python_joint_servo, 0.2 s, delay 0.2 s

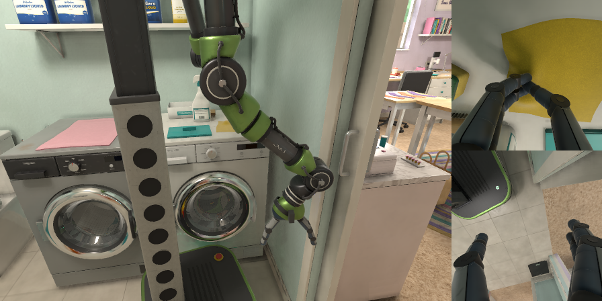R joints 21 -6 57 0 -86 0, 254 -287 731, 7 -3 -100, 94 -34 8, 126, tips 0 -75 146, 12 74 147, -12 74 147. L joints 46 17 59 14 -108 23, 382 507 882, 3 7 -100, -36 -93 -7, 0, tips 0 0 144, 12 0 146, -12 -1 146. Torso joints 837. Base. Camera -101 -761 1282, 29 87 -41, 95 -33 -2
right.servo_j([0.360, -0.106, 0.990, -0.009, -1.505, -0.006])
right.gripper.move(0.126)
right.move_thumb(0.000, -0.075, 0.146)
right.move_index(0.012, 0.074, 0.147)
right.move_middle(-0.012, 0.074, 0.147)
left.servo_j([0.809, 0.289, 1.028, 0.241, -1.893, 0.402])
left.gripper.move(0.000)
left.move_thumb(0.000, 0.000, 0.144)
left.move_index(0.012, 0.000, 0.146)
left.move_middle(-0.012, -0.001, 0.146)
torso.move(0.837)
base.move(0.000, 0.000, 0.000)

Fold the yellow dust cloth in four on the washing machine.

right.servo_j([0.360, -0.105, 0.989, -0.008, -1.505, -0.007])
left.servo_j([0.784, 0.196, 1.205, 0.234, -1.897, 0.459])
left.move_thumb(0.000, 0.005, 0.145)
left.move_index(0.012, -0.004, 0.147)
left.move_middle(-0.012, -0.004, 0.147)
